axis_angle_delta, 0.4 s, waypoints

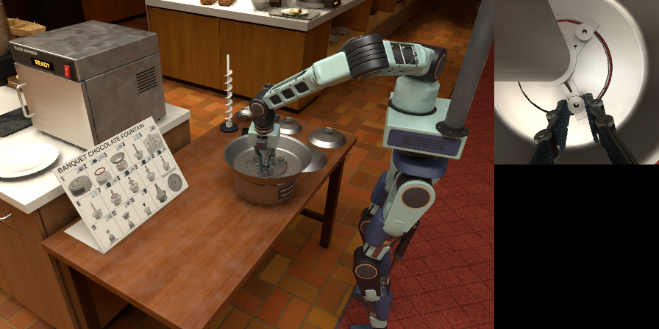R 468 168 143, 1 -23 -97, -100 -8 1, 24. Base. Camera 151 1313 923, 27 -80 -54, -95 -33 1

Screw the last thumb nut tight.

position: 0.3 0.0 0.0; rotation: 0.00 -0.02 -1.00 29.7; gripper: 1.6
base: 0.0 0.0 0.0
